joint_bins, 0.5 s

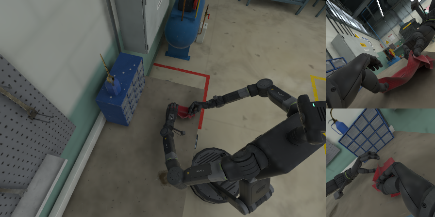R joints 66 19 -108 79 -117 -13 -88, 450 142 57, -31 91 -26, 95 30 -11, 0, tips 15 39 124, 19 51 126, 5 49 125, -13 47 122, -27 49 109. L joints 28 54 -52 84 3 25 51, 532 223 58, 55 -52 -66, -47 45 -76, 53, tips 15 -12 124, 21 -80 125, 4 -81 125, -12 -81 122, -27 -80 109. Torso joints 360. Camera 84 637 1169, 39 -27 -88, -51 -86 4

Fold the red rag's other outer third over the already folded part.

128 128 128 128 128 128 128 0 128 128 128 128 128 128 128 128 128 128 128 128 128 128 128 130 130 124 128 126 127 130 99 128 123 128 128 134 128 128 134 128 128 134 128 128 134 128 128
